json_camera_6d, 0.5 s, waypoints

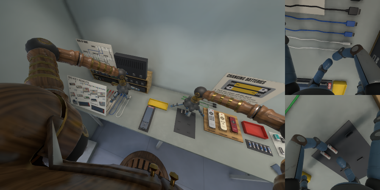R 418 155 903, 1 62 78, -34 74 -58, 43, tips 0 -33 164, 141 0 162, 0 29 162, -143 0 160. L -167 15 954, 0 62 78, -50 -68 54, 7, tips 0 13 163, 146 0 158, 0 -13 163, -146 0 158. Base. Head 20 52. Camera 838, 0 -62 -79
{"right": {"position": [0.418, 0.155, 0.903], "rotation": [0.939, 0.267, -0.218, -0.344, 0.737, -0.581], "gripper": 0.043, "thumb": [0.000, -0.033, 0.164], "index": [0.141, 0.000, 0.162], "middle": [0.000, 0.029, 0.162], "ring": [-0.143, 0.000, 0.160]}, "left": {"position": [-0.167, 0.015, 0.954], "rotation": [-0.867, 0.390, -0.312, -0.499, -0.677, 0.540], "gripper": 0.007, "thumb": [0.000, 0.013, 0.163], "index": [0.146, 0.000, 0.158], "middle": [0.000, -0.013, 0.163], "ring": [-0.146, 0.000, 0.158]}, "base": [0.000, 0.000, 0.000], "head": [0.349, 0.900]}

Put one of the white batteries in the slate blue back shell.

{"right": {"position": [0.417, 0.163, 0.913], "rotation": [0.939, 0.272, -0.212, -0.345, 0.740, -0.578], "gripper": 0.041, "thumb": [0.000, -0.031, 0.162], "index": [0.144, 0.000, 0.159], "middle": [0.000, 0.027, 0.161], "ring": [-0.145, 0.000, 0.159]}, "left": {"position": [-0.167, 0.015, 0.955], "rotation": [-0.867, 0.390, -0.312, -0.499, -0.677, 0.540], "gripper": 0.007, "thumb": [0.000, 0.013, 0.163], "index": [0.146, 0.000, 0.158], "middle": [0.000, -0.014, 0.163], "ring": [-0.145, 0.000, 0.158]}, "base": [0.000, 0.000, 0.000], "head": [0.347, 0.900]}
